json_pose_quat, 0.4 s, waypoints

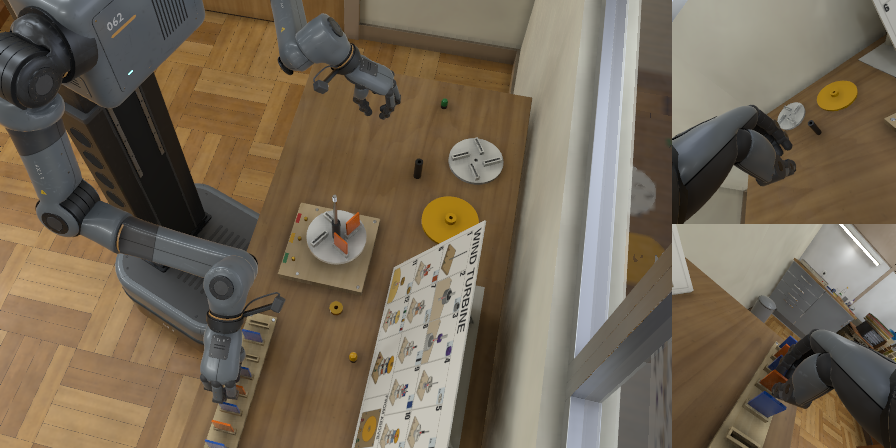R 509 -365 60, 4 -12 -99, 37 -92 13, 12, tips 17 32 124, 25 61 125, 6 61 124, -13 40 67. L 434 260 156, 3 2 -100, -88 -47 -3, 14, tips 17 -32 123, 25 -62 124, 6 -63 124, -13 -40 67. Base. Camera 904 -566 1337, -29 40 -87, 84 55 -2
{"right": {"position": [0.509, -0.365, 0.060], "rotation": [0.063, 0.980, 0.190, 0.007], "gripper": 0.012, "thumb": [0.017, 0.032, 0.124], "index": [0.025, 0.061, 0.125], "middle": [0.006, 0.061, 0.124], "ring": [-0.013, 0.040, 0.067]}, "left": {"position": [0.434, 0.260, 0.156], "rotation": [0.014, -0.856, 0.516, -0.007], "gripper": 0.014, "thumb": [0.017, -0.032, 0.123], "index": [0.025, -0.062, 0.124], "middle": [0.006, -0.063, 0.124], "ring": [-0.013, -0.040, 0.067]}, "base": [0.000, 0.000, 0.000]}

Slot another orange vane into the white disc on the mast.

{"right": {"gripper": 0.000, "thumb": [0.017, 0.041, 0.124], "index": [0.024, 0.053, 0.125], "middle": [0.006, 0.053, 0.125]}, "left": {"gripper": 0.015, "thumb": [0.017, -0.031, 0.124], "index": [0.025, -0.062, 0.125]}}
